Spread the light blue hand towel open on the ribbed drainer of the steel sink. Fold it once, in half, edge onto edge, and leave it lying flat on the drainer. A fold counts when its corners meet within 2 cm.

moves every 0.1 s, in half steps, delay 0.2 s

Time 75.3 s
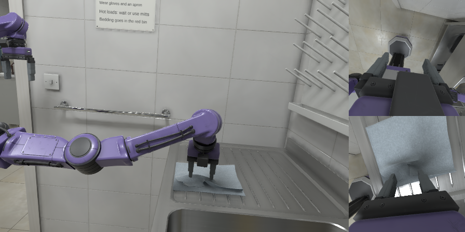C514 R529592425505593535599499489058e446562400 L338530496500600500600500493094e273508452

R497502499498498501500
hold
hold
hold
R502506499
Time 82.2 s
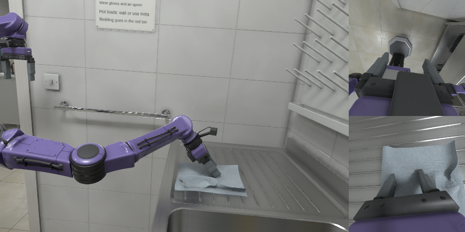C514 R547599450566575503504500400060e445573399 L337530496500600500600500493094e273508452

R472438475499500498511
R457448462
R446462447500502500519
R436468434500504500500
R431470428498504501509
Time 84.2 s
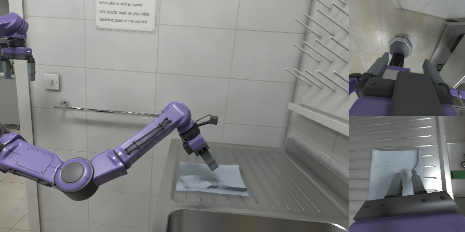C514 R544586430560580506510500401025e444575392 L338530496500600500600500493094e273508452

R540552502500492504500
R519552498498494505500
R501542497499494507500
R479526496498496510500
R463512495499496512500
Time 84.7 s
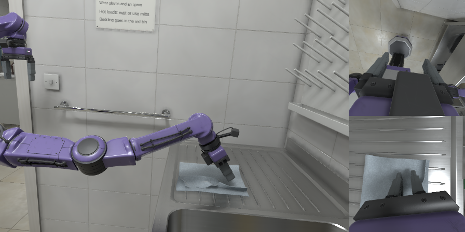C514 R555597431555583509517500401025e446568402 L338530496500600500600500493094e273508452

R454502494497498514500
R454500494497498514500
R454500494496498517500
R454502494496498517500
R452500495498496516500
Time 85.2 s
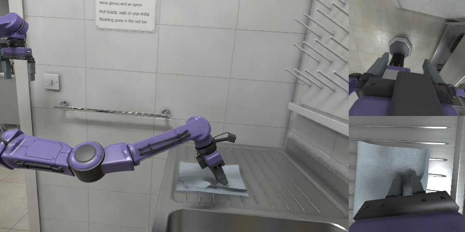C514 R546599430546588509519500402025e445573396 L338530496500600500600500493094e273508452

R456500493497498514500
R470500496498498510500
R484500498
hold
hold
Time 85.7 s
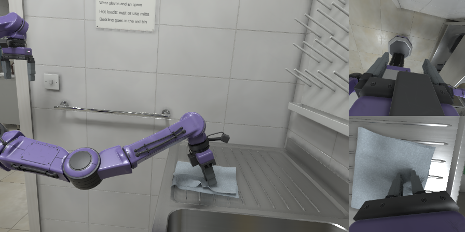C514 R537599429537592508521500402025e444575392 L337530496500600500600500493094e273508452

hold
R503502501501500497500
R507506501502500495500
R509508500501500493500
R511508500503500492500
R519506498502500490500
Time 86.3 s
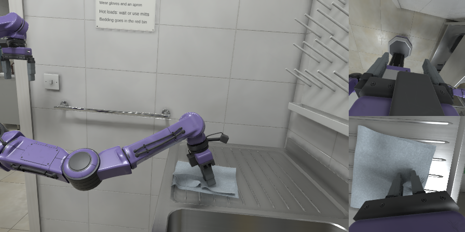C514 R538600429539592508521500402025e444576392 L337530496500600500600500493094e273508452

R528502499502500490500
R534502498501500488500
R539502498501500488500
R539502498501500488500
R537498499502502490503
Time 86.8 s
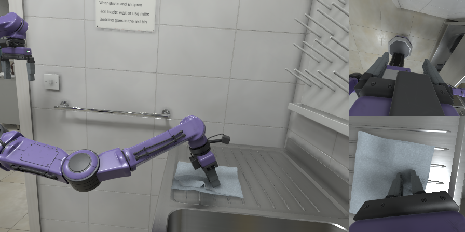C514 R543600429545589510521500402025e444576393 L337530496500600500600500493094e273508452

R522478499503514492500
R502454499501526493507
R487442499500540496500
R478448499500548496506
R471460499499560498500
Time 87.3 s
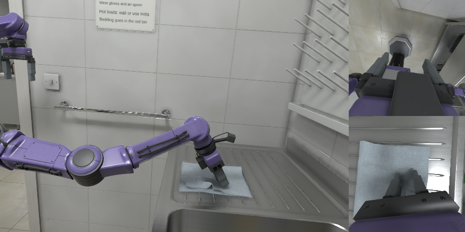C514 R548597429551586508514500401033e445574396 L338530496500600500600500493094e273508452

R465472500499568498506
R461480500500576500500
R456486500500578500505
R455486502498578501500
R455488502498576501506
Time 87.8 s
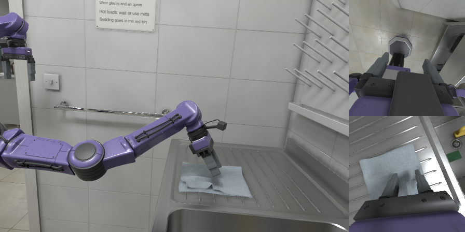C514 R541588428550585481463501407050e446569399 L338530496500600500600500493094e273508452

R455488502501576502500
R457490501501572502500
R469492503500550500500
hold
hold
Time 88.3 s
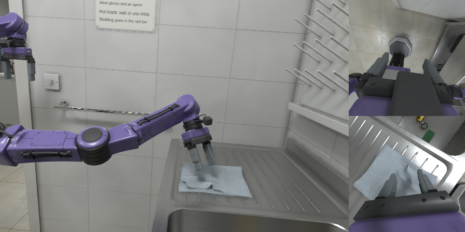C514 R532586429532585458420500439056e446563409 L338530496500600500600500493094e273508452

hold
hold
R515520495496502500506
R529538492491506500508
R534548492491506500500
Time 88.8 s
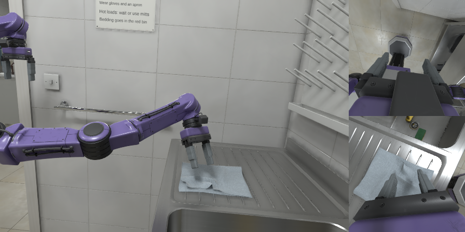C514 R530585429528585455415500448056e446561412 L338530496500600500600500493094e273508452

R526544495493504499500
R514540498
R506536499
R503534501
R502532499
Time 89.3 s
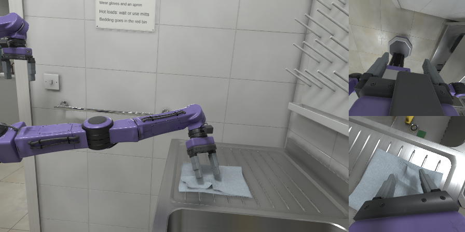C514 R535595428526582449413498451064e444560424 L338530496500600500600500493094e273508452

R500522500
R500510500
hold
hold
hold
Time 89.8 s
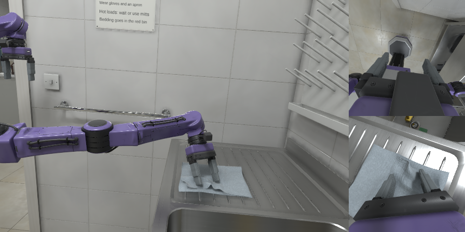C514 R536600428527582449413498451064e444562422 L337530496500600500600500493094e273508452

hold
R499506498
R497506497500500500507
R493506494
R490506493501500502508
R492506492
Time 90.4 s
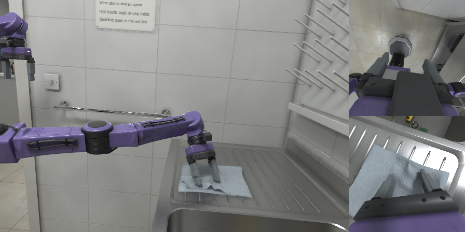C514 R535600427528581449413499451070e445562419 L337530496500600500600500493094e273508452

R493506494501500502506
R493506494
R493506494501502502507
R493506494
R493506494501502502506
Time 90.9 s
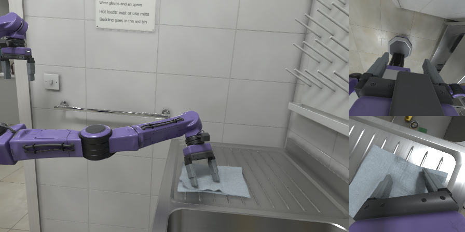C514 R533600427528582450413499451088e446564413 L337530496500600500600500493094e273508452

hold
hold
hold
R499490498
R499474498
R497456499
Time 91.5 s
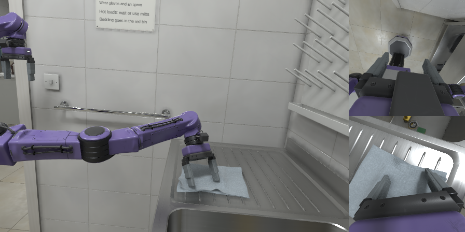C514 R532600426527582450413499451094e446564411 L337530496500600500600500493094e273508452

R491448500498496501500
R479444503497478497500
R469446503498458495500
R456446504498440495500e493546385
R445440504498430495500e484544389
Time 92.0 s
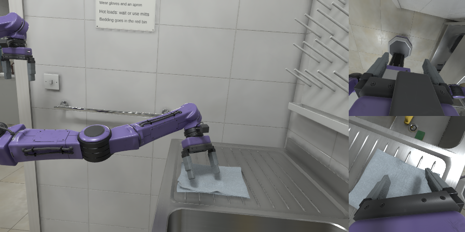C514 R530590426531582451417499445094e446566404 L337530496500600500600500493094e273508452

R437434506495426493500e476536397
R434432509495426493500
R433434512495426493500
R435438511496428495500
R453456508498448496500
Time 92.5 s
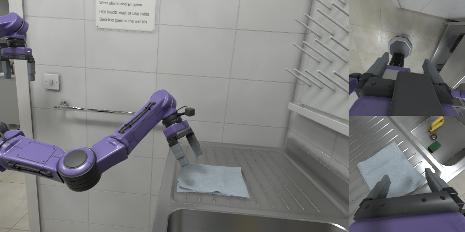C514 R518576428556578474457501410094e441574383 L337530496500600500600500493094e273508452

R476478504499472498500
hold
hold
hold
R506534504500500504488
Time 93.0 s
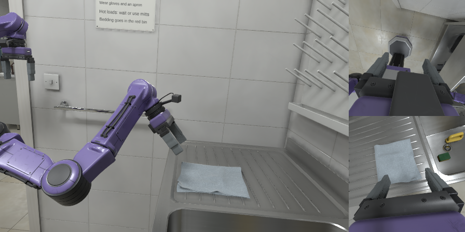C514 R510569429564576491485500401094e439577378 L337530496500600500600500493094e273508452

R515568509499498507476
R521596513500498511500
R523600514500498511492
R518590512500498509500
R513576510499498507500
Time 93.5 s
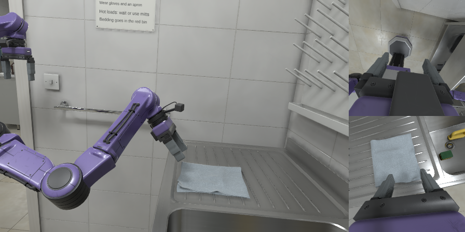C514 R513579431561579491486499401070e438580378 L337530496500600500600500493094e273508452

R507560506
R503548503
R500540500
R500536500
R500522500
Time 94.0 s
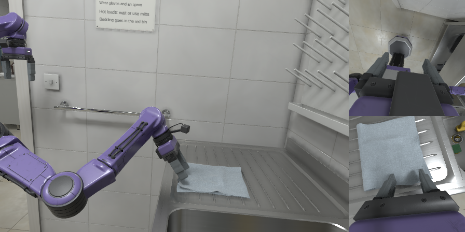C514 R516596433557582491486498401062e437586378 L337530496500600500600500493094e273508452

hold
hold
R500506500
hold
hold
R500506496
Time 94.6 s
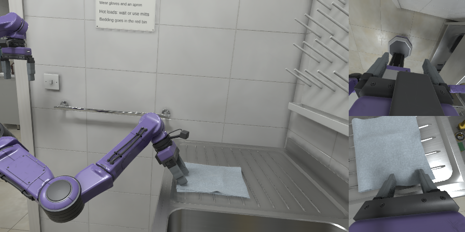C514 R516600433557581491487499401062e436589378 L337530496500600500600500493094e273508452

R499506494501500502505
R500506491
R500506491501500502506
R500506491
R501506493498500501506
R501506493
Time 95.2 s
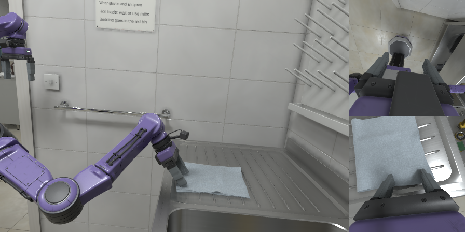C514 R515600432557582492487500401071e435589377 L337530496500600500600500493094e273508452

hold
hold
R501506497
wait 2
R501492497
R501478497
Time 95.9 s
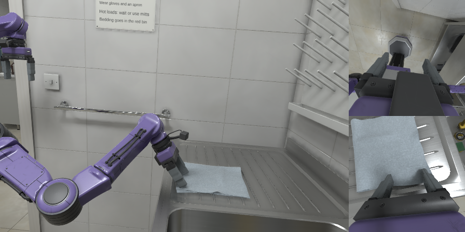C514 R515600431558581492487500401077e435590377 L337530496500600500600500493094e273508452

R501462497
R500448496499498498509
R498432490499496492500
R497418484499492487512
R498410481499492483500
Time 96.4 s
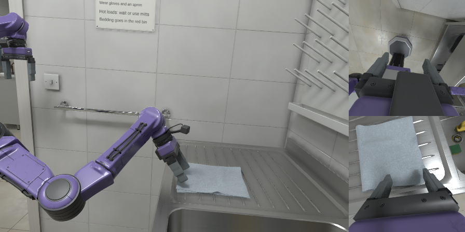C514 R516591430558581492488499401086e436586377 L338530496500600500600500493094e273508452

R498412481499490483500
R499438487501494487500
hold
hold
R502500499
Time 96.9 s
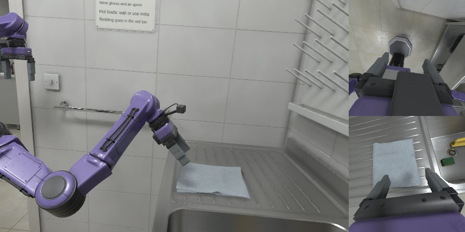C514 R515575427567574496493500400094e436583375 L337530496500600500600500493094e273508452

hold
R499502498500500500478
R496520491502500504500
R495540483501500508472
R494556476503500512500
